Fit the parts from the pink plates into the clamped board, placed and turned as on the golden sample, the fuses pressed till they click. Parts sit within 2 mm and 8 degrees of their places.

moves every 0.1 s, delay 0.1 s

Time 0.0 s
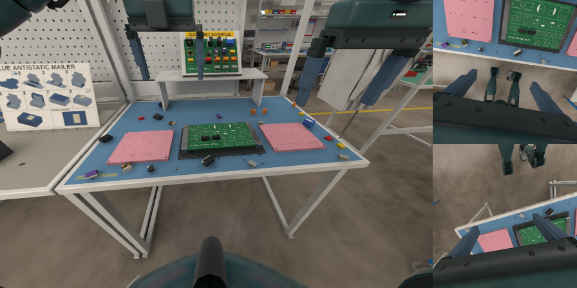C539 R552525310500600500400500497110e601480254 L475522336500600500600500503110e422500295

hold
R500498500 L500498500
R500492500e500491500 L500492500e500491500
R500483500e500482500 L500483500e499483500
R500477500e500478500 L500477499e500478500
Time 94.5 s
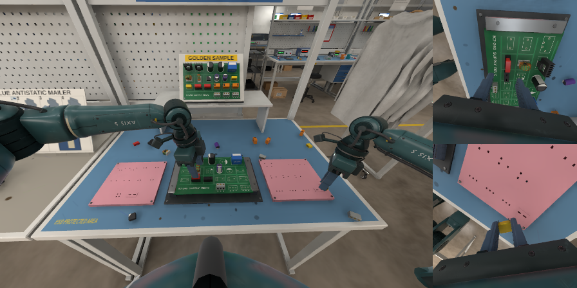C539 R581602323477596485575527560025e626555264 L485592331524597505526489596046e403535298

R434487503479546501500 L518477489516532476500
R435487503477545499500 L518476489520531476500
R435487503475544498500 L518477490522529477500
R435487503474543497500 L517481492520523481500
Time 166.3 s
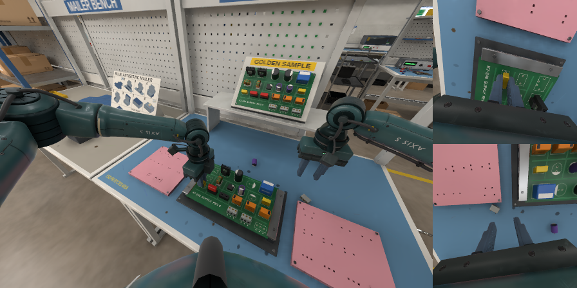C539 R570591324498600502405498531037e624548270 L486609328501600501546499589011e419530304

L500506500
L500505500
L500504500
hold
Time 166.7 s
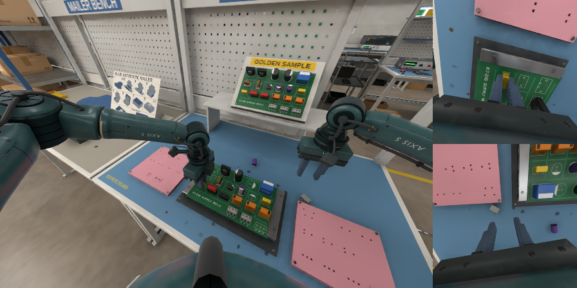C539 R570591324498600502405498531037e624548271 L486610328501600501546499589011e419531305

hold
R496502506500500500517 L500503500500500500514
R491505514500499500500 L500502500500500499507
R483509527 L500500501
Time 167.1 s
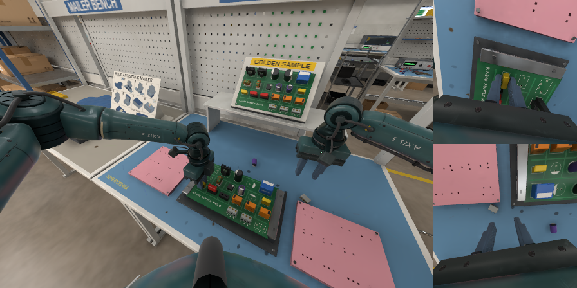C539 R569591325498600502405498530043e624549272 L486611328501600501546499589020e419531305

R475513538500498500500 L499496500500500500500
R469517547500497500500 L499491500
R466519552500497500500 L497485500
R466519552500497499500 L486480498
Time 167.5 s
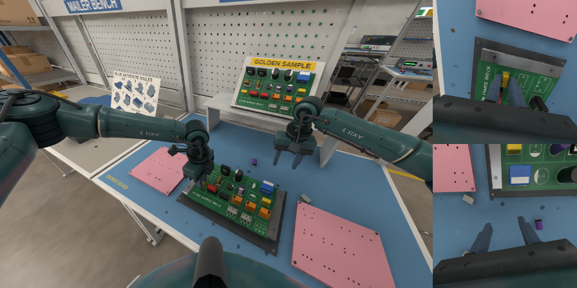C539 R555598346498600501404498527054e608554290 L485607328501600501546499589018e418529304

R466518550 L473478495e474485487
R471517543501498500500 L456482493e462487480
R478517534 L444487491e451493472
R487513520502499500500 L439489490499500500500e449496466
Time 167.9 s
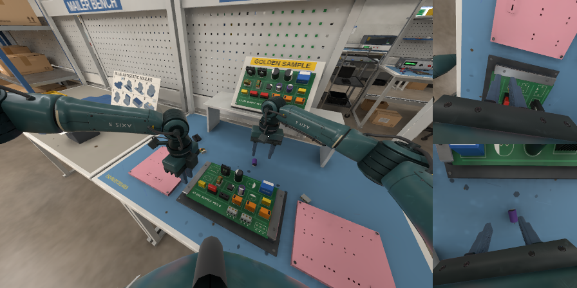C539 R544605363499600500403499524054e592555301 L471600326501600501546498589018e407524299

R494509509 L436490489
R498505504 L435490489
L435490490
L439491491499500501500
